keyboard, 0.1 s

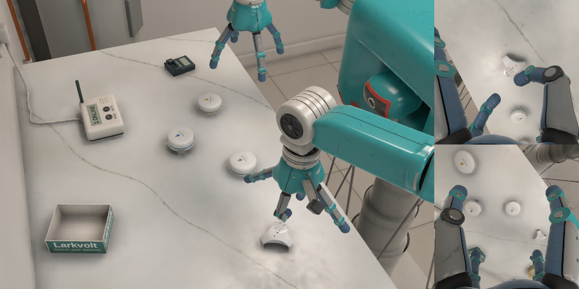R 59 558 831, 0 100 0, 34 0 -94, 126, tips 0 -73 123, 72 0 123, 0 72 123, -72 0 123. L 133 681 543, 2 100 0, -59 1 -81, 30, tips 0 22 111, 96 0 108, 0 -21 111, -96 0 108. Camera 811, 0 70 72, 100 0 0

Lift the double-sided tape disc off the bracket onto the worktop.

L> d1 f6 w4 q4
